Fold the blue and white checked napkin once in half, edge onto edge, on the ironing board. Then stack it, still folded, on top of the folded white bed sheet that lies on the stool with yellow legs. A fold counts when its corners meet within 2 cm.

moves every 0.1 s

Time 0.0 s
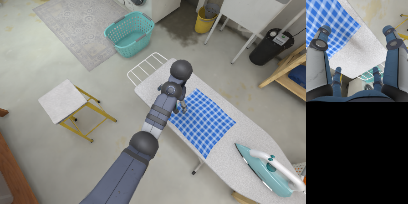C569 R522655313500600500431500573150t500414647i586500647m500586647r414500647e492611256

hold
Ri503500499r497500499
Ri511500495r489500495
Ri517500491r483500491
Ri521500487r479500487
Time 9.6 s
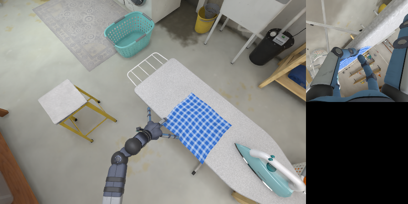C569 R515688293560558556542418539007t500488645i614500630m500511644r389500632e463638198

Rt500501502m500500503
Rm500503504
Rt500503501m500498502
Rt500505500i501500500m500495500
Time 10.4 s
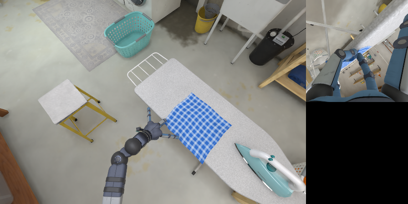C569 R515688293560558556542418539000t500489647i615500629m500506648r389500632e463638198

Rt500509496i499500501m500490494r497500498
Rt500511496i498500502m500490491r499500499
Rt500510496i497500503m500492492
Rr501500501
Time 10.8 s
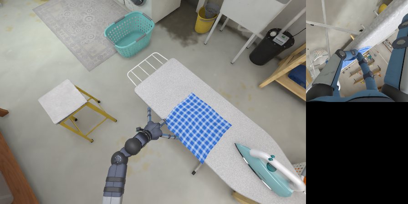C569 R515688293560558556542418540000t500492647i613500631m501506648r388500632e463638198

Rr503500502
hold
Rr501500501
Rr501500501
hold
Rr501500500
hold
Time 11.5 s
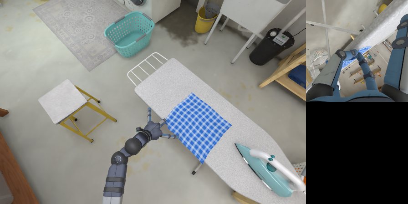C569 R515688293560558556542418540000t500492647i612500632m501505647r392500634e463638198

Rr500500499
hold
hold
hold
Rr499500500
hold
hold
Rr501500501
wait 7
Rt500507497m499491495
Rt500501498i501500499m499498497r498500498
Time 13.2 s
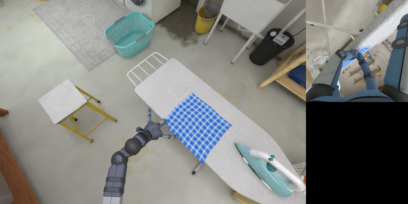C569 R515688293560558556542418540000t500492647i612500632m501505647r392500634e463638198

Rt500494499i502500498m499508499r495500496
Rt500490500i503500497m499512500r494500495
Rt500490500m499513500
Rt500495501m500508501
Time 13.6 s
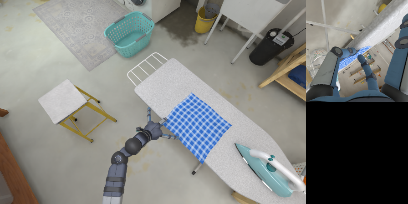C569 R515688293560558556542418539016t500483646i614500630m500515646r386500630e463638198

Rt500499500
hold
R501502500
R503505498
